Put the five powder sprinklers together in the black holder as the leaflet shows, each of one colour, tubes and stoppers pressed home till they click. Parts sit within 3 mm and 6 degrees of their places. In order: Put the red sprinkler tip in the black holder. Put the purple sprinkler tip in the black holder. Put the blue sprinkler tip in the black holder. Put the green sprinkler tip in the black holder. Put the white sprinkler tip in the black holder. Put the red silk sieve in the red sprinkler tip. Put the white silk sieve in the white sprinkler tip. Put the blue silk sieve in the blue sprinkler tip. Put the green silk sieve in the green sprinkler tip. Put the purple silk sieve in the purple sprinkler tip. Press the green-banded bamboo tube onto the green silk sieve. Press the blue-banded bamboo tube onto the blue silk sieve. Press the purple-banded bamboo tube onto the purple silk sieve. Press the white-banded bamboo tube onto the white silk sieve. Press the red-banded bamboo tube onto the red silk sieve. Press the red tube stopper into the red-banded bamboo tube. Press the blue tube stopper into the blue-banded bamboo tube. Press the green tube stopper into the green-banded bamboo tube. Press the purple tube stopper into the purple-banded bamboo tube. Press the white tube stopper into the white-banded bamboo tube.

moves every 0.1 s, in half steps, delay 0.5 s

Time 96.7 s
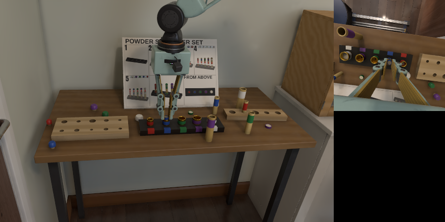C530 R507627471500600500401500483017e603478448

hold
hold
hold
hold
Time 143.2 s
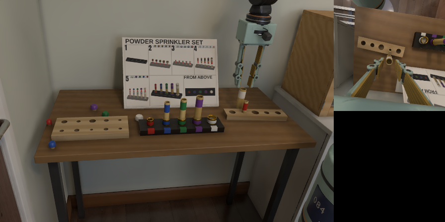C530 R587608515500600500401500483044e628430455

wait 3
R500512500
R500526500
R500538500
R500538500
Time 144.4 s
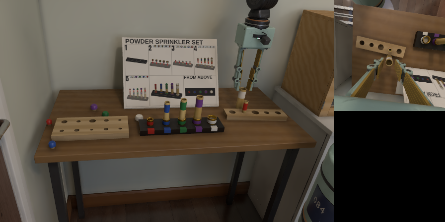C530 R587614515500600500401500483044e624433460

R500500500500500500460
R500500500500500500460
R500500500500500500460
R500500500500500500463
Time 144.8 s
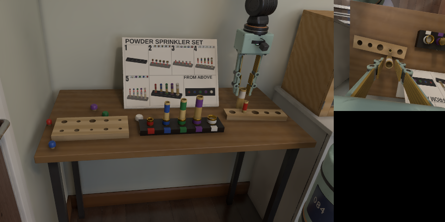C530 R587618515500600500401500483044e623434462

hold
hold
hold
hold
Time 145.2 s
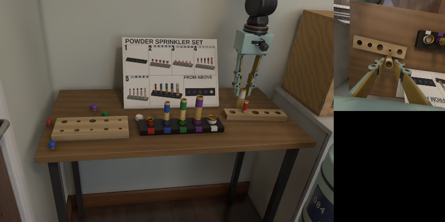C530 R587618515500600500401500483027e623434462

hold
hold
R500502500
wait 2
R500484500
R500464500
R494442494
R487438485
R469450467
R451468452
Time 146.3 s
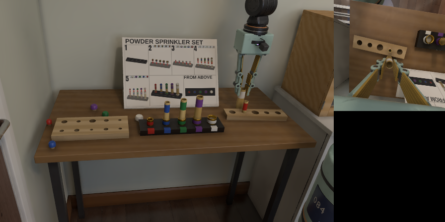C530 R587617515500600500401500483027e623434461

R433480437
R427484427
R425486423
R428486424
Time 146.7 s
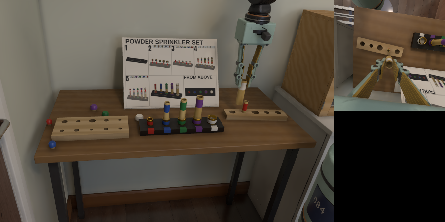C530 R584605512500600501401500483027e628429451

R428484424
R430486427
R442496439
R455510454
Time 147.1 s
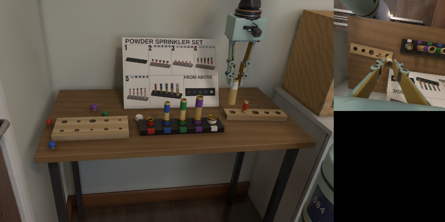C530 R569601498502600503401502483027e624428442

R472526472
R487534485
R494528494
R499516498
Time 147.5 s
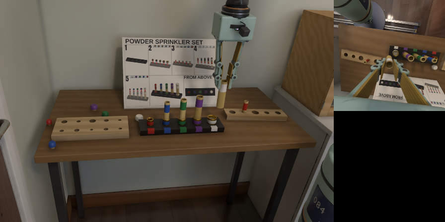C530 R556598483501600503401502483027e620427435

R500506500
hold
hold
hold
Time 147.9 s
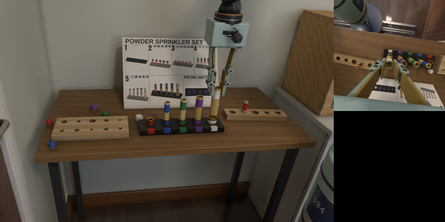C530 R552604479500600500401500483027e615429437

R500504500
R499506498
R499508498
R500508500
R500510500
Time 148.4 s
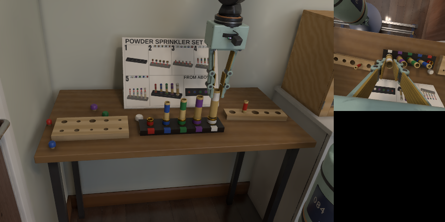C530 R552605479500600500401500483027e614429437

R500510500
R500510500
R498508501
R498508501
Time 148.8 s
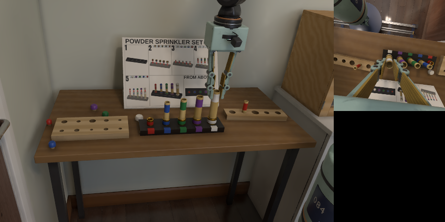C530 R551606479500600500401500483027e613430438

R500508500
hold
R500500500
hold
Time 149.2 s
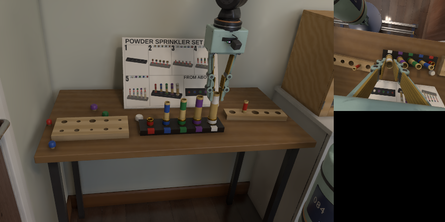C530 R551608479500600500401500483027e612431439

hold
hold
hold
hold
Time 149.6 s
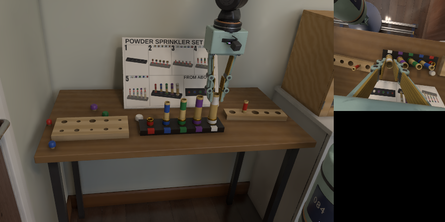C530 R551609479500600500401500483027e611431439

R500500500500500500514
hold
hold
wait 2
R500486500
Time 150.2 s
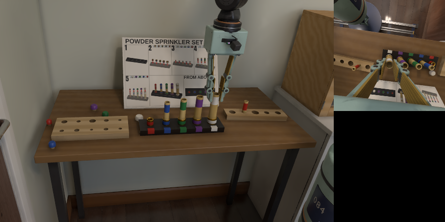C530 R551609479500600500401500483027e611431439

R500468500
R506450503
R514444508500500500491
R529456518
R545476529
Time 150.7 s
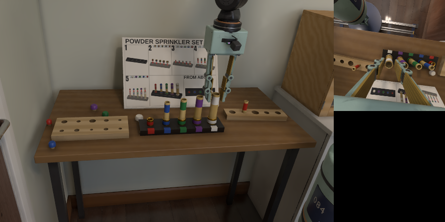C530 R551609479500600500401500483041e612430439

R564502542
R576516548
R581524552
R582526554
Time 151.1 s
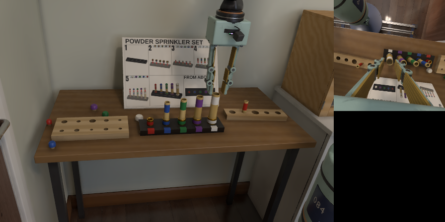C530 R553598480499600501401499483041e621427434

R584528553
R582530554
R572540544
R552552534
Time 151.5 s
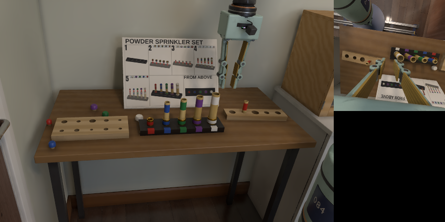C530 R567599489498600499402498483032e627426438

R530556520
R516550507
R505534501
R501520502
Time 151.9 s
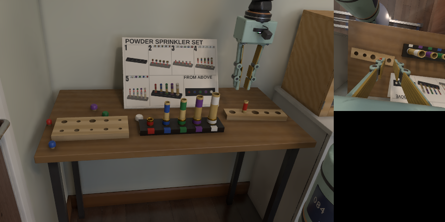C530 R583605500498600499402497483032e630427446

R500508500
hold
hold
R500514500
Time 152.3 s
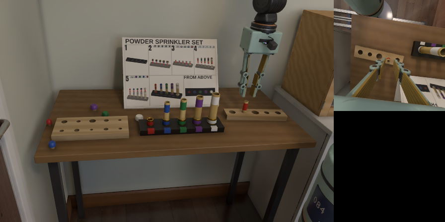C530 R589615503499600499401499483032e626431454

R501528502
R501538502
R501536502
R501530502
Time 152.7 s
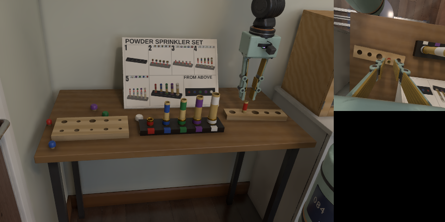C530 R589617503500600500401500483032e625431455

R501520502
R502510499
hold
hold
